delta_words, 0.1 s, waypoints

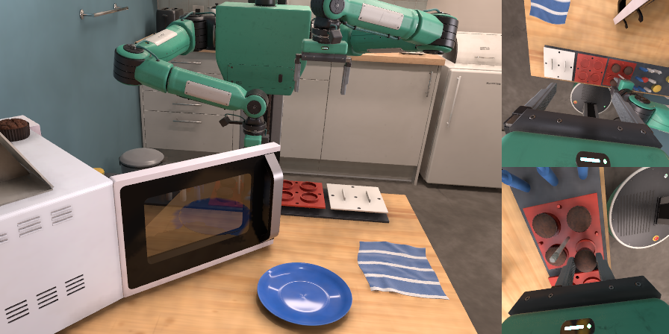R 26 554 1231, -1 100 1, 8 -1 100, 40. L 192 275 1147, 0 100 0, -100 0 9, 110. Base. Camera 634, 2 41 91, 100 -4 0

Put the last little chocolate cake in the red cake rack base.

R right 1 down 12 tipright 1 close 2 L right 1 B500501500
